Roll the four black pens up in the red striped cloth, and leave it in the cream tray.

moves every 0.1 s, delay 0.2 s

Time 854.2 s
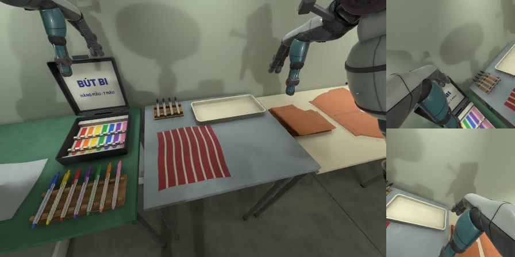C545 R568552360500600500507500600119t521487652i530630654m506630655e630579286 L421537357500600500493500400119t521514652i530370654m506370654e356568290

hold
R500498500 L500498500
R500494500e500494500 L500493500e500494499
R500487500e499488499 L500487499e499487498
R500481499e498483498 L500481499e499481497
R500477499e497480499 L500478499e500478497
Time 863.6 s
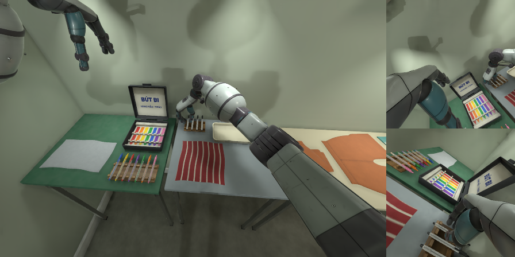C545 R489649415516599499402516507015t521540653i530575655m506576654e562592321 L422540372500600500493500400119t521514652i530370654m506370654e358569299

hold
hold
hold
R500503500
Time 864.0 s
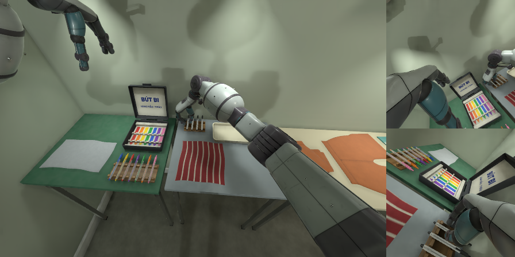C545 R488649415517598499402517507015t521540653i530575655m506576654e561592322 L422540372500600500493500400119t521514652i530370654m506370654e358569299

R500505500
R499506500
R499505500
R500506500
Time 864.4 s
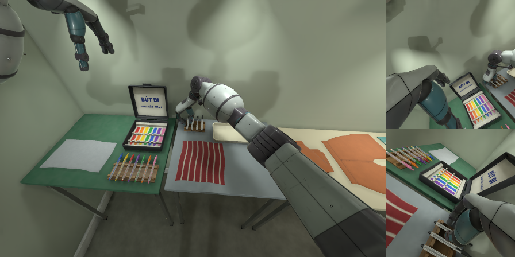C545 R488651415517598499402517507015t521540653i530575655m506576654e561592321 L422541372500600500493500400119t521514652i530370654m506370654e358569299

R500507500
R500505500
hold
hold
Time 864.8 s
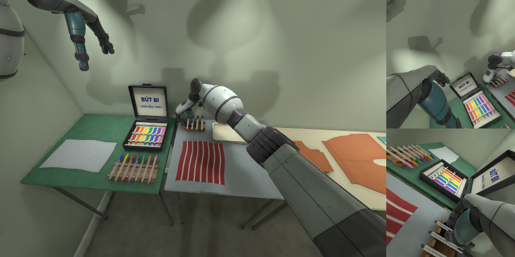C545 R488653415517599499402517507015t521540653i530575655m506576654e560593321 L422540372500600500493500400119t521514652i530370654m506370654e358569299

hold
Rt500503500i500497500m500498500
Rt500505500i500494500m500495500
Rt500505500
Rt500505500i500494500m500495500
Rt500499500i500498500m500495500
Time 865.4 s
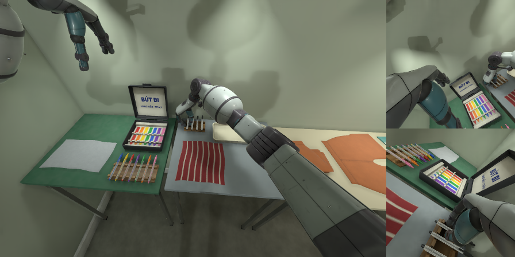C545 R488653415517599499402517507009t521543653i530572655m506573654e560593321 L422540372500600500493500400119t521514652i530370654m506370654e358569299

Ri500499499m500495500
Rt500505498i500496498m500500499
Rt501510497i500494498m500501499
Rt501513496i500493498m500500498
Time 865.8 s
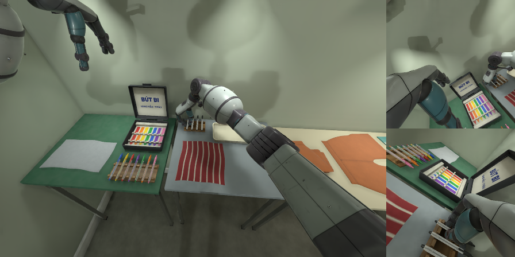C545 R488653415517599499402517507006t521542654i530570655m506568655e560593321 L422540372500600500493500400119t521514652i530370654m506370654e358569299

Rm500498499
Rm500497499
Rt501510498
hold
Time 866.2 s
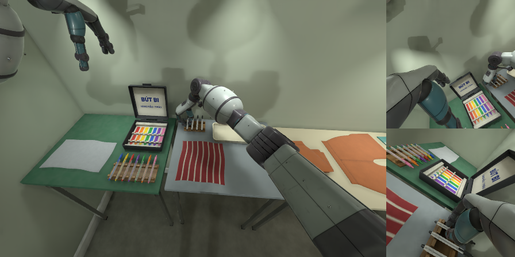C545 R488653415517599499402517507004t521545653i530569655m506571654e560593321 L422540372500600500493500400119t521514652i530370654m506370654e358569299

hold
hold
hold
R500495499
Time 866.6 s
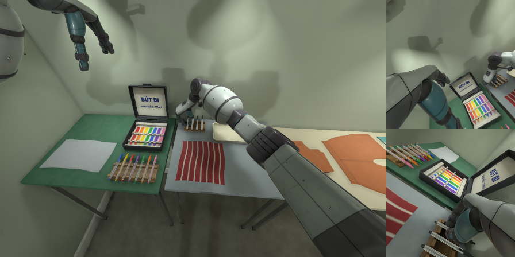C545 R488653415517599499402517507004t521545653i530569655m506571655e560593321 L422540372500600500493500400119t521514652i530370654m506370654e358569299

R500488498
R500480493500503500500 L500500500
R500476487500506500500e522501497
R501479481501508500500
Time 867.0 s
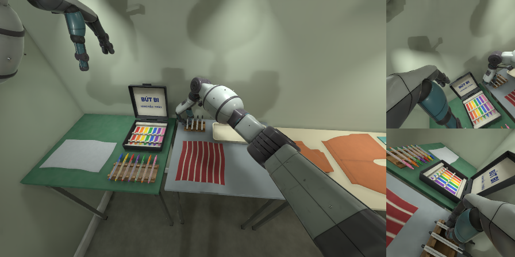C545 R488650414517598499402517507004t521546653i530569655m506571655e563593321 L422541372500600500493500400119t521514652i530370654m506370654e358569299

R502484478501511500500
R502493477500514501500
R503497479500516502500
R504500481500516502500
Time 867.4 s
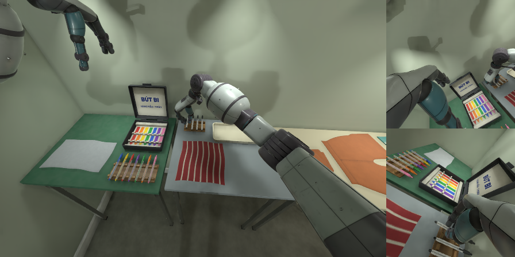C545 R489642406517598499404517521004t521546653i530569655m506571655e574597317 L422540372500600500493500400119t521514652i530370654m506370654e358569299

R504500483500516501500
R504500483500516501500
R504501483500517501500
R506500483500517501500
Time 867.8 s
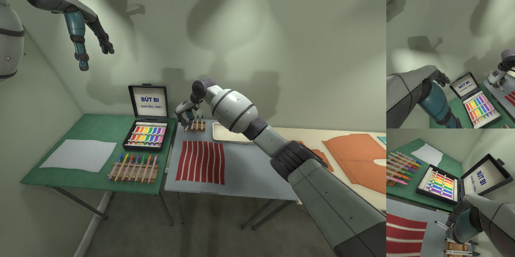C545 R490641398515599495411515543004t521546653i530569655m506571655e583603311 L422540372500600500493500400119t521514652i530370654m506370654e358569299

R505500483500516501500
R506500483500516501500
R505501483500517501500
R506501483500517501500e512509487
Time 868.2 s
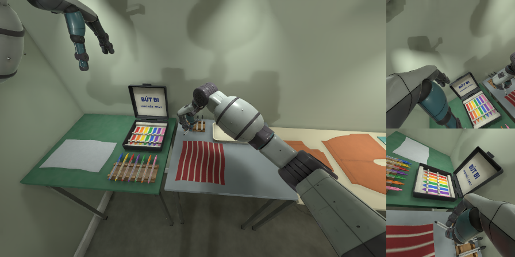C545 R492641391511599492424514563004t521546653i530569655m506571655e589608305 L422540372500600500493500400119t521514652i530370654m506370654e358569299

R506502483500516501500
R506501483500516501500
R506502483499516500500t502509497m501496498
R506501483499516500500
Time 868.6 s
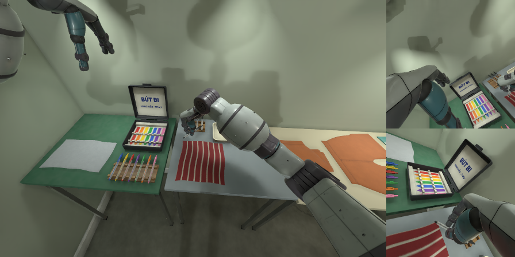C545 R495642384507599490441512580004t521546653i530569655m506571655e593613299 L422541372500600500493500400119t521514652i530370654m506370654e358569299

R507503483499517499500
R507506483499517499500
R507507483498516499500
R507508482498516499500
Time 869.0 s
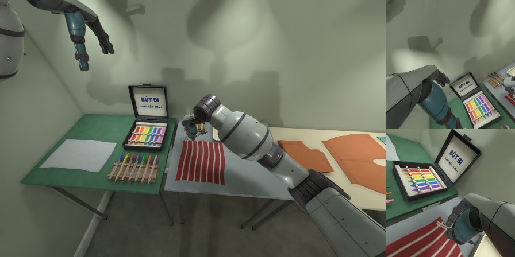C545 R497643377504599488462513591004t521545653i530569655m506570654e595618294 L422541372500600500493500400119t521514652i530370654m506370654e358569299

R507510482499517499500
R507511483499517498500
R507512483498516498500
R506511484498515499500e499509491
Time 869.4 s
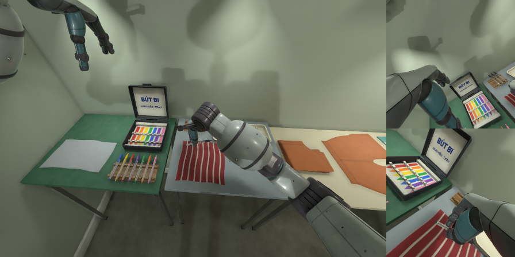C545 R500646369501599485485515598004t521545653i530569655m506570654e594623288 L422541372500600500493500400119t521514652i530370654m506370654e358569299

R506512486499514499500
R505509490499511499500
R504506492499507499500
hold
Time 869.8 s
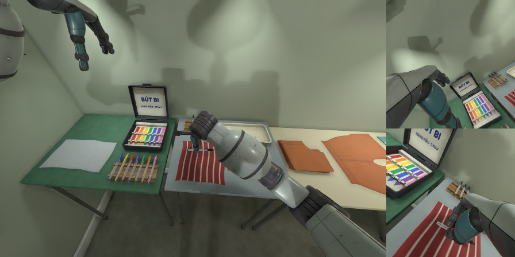C545 R503651363499599484506516598004t521545653i530569655m506570654e594627284 L422540372500600500493500400119t521514652i530370654m506370654e358569299

R501501499
hold
hold
hold
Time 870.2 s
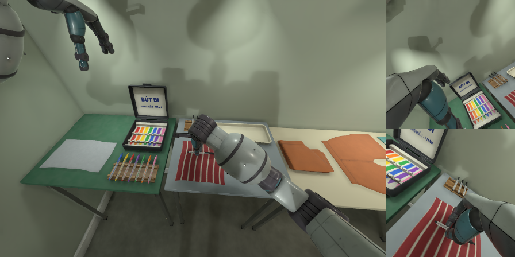C545 R504652361499599483510517598004t521545653i530569655m506570654e594628283 L422540372500600500493500400119t521514652i530370654m506370654e358569299

R499502500
R499504500
R500506500
R500506500
R500506499
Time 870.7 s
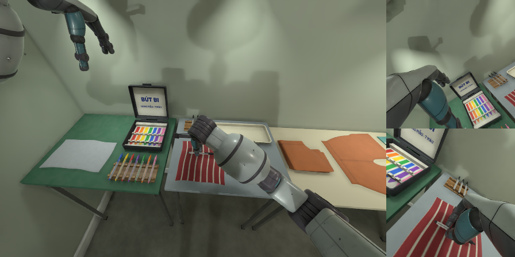C545 R503653362499599483510517598004t521545653i530569655m506570654e594628283 L422540372500600500493500400119t521514652i530370654m506370654e358569299

R500506499
R500505500
R500502500
R500500500
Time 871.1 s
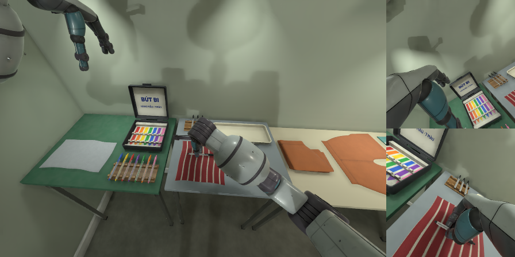C545 R503655362499599483510517598004t521545653i530569655m506570654e594629282 L422540372500600500493500400119t521514652i530370654m506370654e358569299

hold
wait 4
Rt501510497m500497499
Rt501506498i500497498m499499499
Rt500500499i500503499m499503500
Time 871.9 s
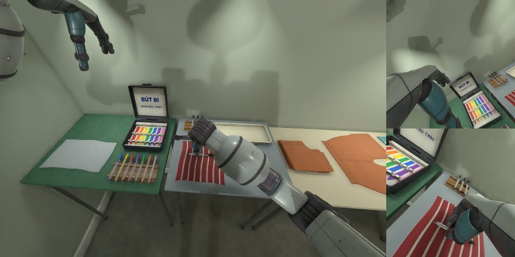C545 R503655362499599483510517598004t521545653i530569655m506570654e594629282 L422540372500600500493500400119t521514652i530370654m506370654e358569299

Rt500496500i500506500m500505500
R499500500t500495500i500506500
Ri500505500
Rt500498500m500501500
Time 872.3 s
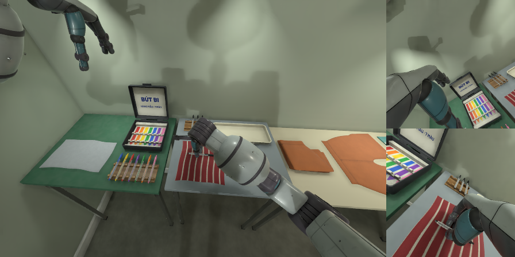C545 R503655362499599483510517598011t521542653i530573654m506574654e594629282 L422540372500600500493500400119t521514652i530370654m506370654e358569299

Ri500503501
hold
Ri499502501
Ri499501501
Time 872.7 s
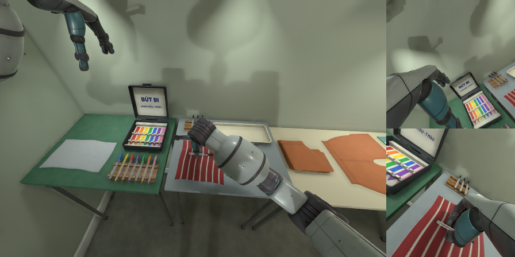C545 R503655362499599483510517598015t521540653i530576654m506575654e594629282 L422540372500600500493500400119t521514652i530370654m506370654e358569299

hold
hold
hold
Ri501501500
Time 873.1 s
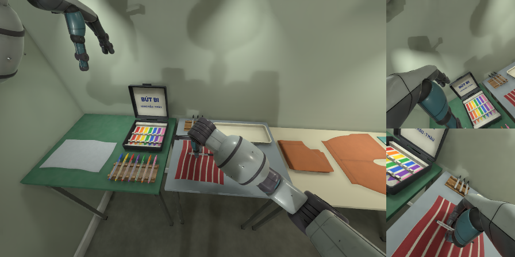C545 R503655362499599483510517598015t521540653i529576655m506575654e594629282 L422540372500600500493500400119t521514652i530370654m506370654e358569299

hold
R501499500
R500492500
R499486502500499500500
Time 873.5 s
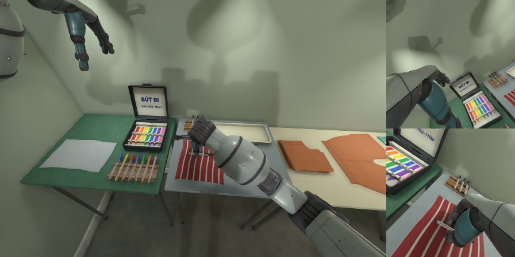C545 R503655362499599483510517598015t521540653i530576655m506575654e594629282 L422540372500600500493500400119t521514652i530370654m506370654e358569299

R499482503500496500500i500499500
R500483505500492500500
R500486508501488500500
R500489511501484501500
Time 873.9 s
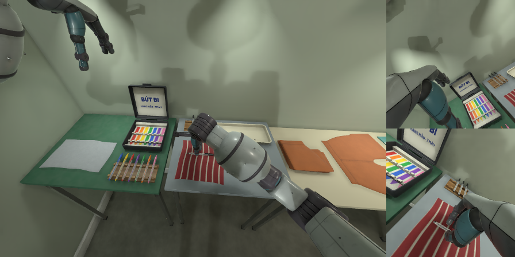C545 R503649363500599483504517598015t521540653i530576655m506575654e594626285 L422540372500600500493500400119t521514652i530370654m506370654e358569299

R499492514501483501500
R498492517501483501500
R497494518501483501500
R497494520501483501500
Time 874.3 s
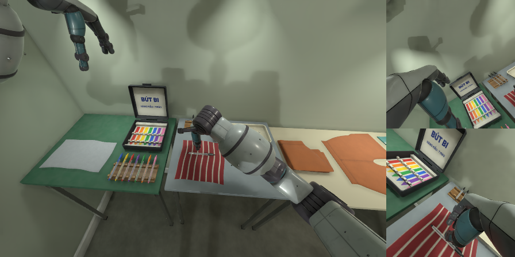C545 R503645368503599485481515597014t521540653i530575655m506575654e597622289 L422540372500600500493500400119t521514652i530370654m506370654e358569299

R497495521501483501500e504485512
R496496522501483501500
R496497522501483501500
R495498521501483501500
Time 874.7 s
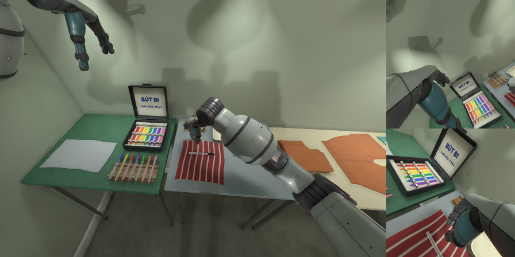C545 R501643377507599487458514590014t521540653i530575655m506575654e598616294 L422540372500600500493500400119t521514652i530370654m506370654e358569299

R496498520501483502500
R497498520501483501500
R498499520501483500500
R497500521500483500500
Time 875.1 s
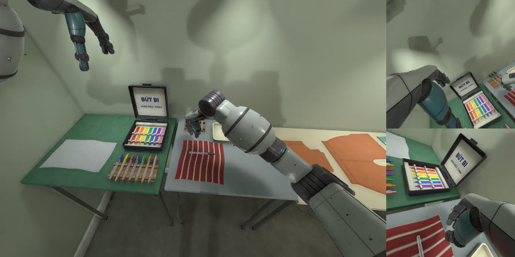C545 R500642385509599490437513576014t521540653i530575655m506575654e596611299 L422541372500600500493500400119t521514652i530370654m506370654e358569299

R495501521500483500500
R494501521500483499500
R495500521500483499500
R496499522500483499500
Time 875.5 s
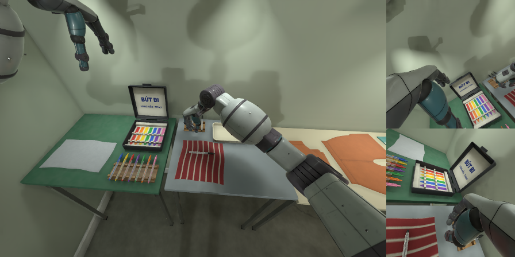C545 R498642394512599493420514558014t521540653i530575655m506575654e591606306 L422541372500600500493500400119t521514652i530370654m506370654e358569299

R497499522500483499500
R497500521499483499500
R497500520499483499500
R497500519500483499500
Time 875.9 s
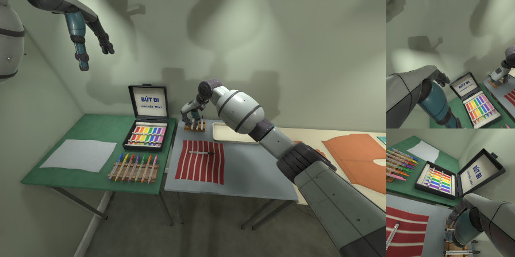C545 R497642403515599495408516537014t521540653i530575655m506575654e583600313 L422541372500600500493500400119t521514652i530370654m506370654e358569299

R498501518500483499500
R499504517500485499500
R499511514500490499500
R500517511500494500500
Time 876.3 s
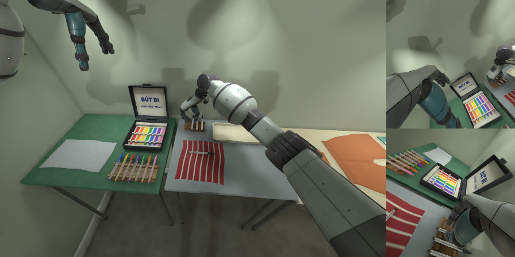C545 R496643411517599498402517514014t521540653i530575655m506575654e573593319 L422541372500600500493500400119t521514652i530370654m506370654e358569299

R500518507500497500500
R501512504500498500500
R501506501
hold
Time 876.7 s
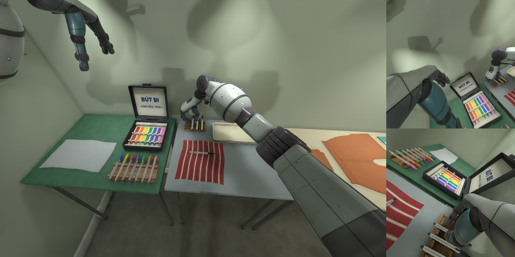C545 R496649414517599499402517507014t521540653i530575655m506575654e567593320 L422541372500600500493500400119t521514652i530370654m506370654e358569299

R500500500
hold
R500501500
R500504500
R500506500
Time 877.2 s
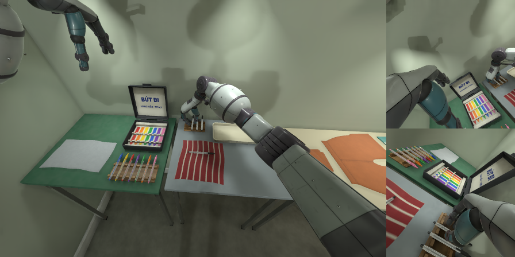C545 R496650414517599499402517507014t521540653i530575655m506575654e567593320 L422541372500600500493500400119t521514652i530370654m506370654e358569299

R500506500
R500505500
R500505500
R500504500
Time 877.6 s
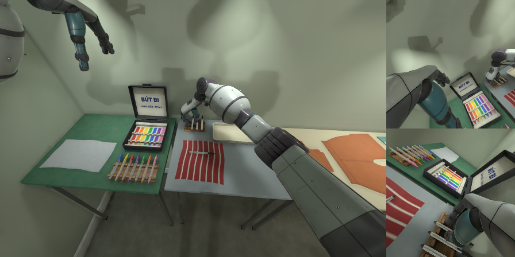C545 R496652414517599499402517507014t521540653i530575655m506575654e567594320 L422541372500600500493500400119t521514652i530370654m506370654e358569299

hold
R499500500
hold
hold
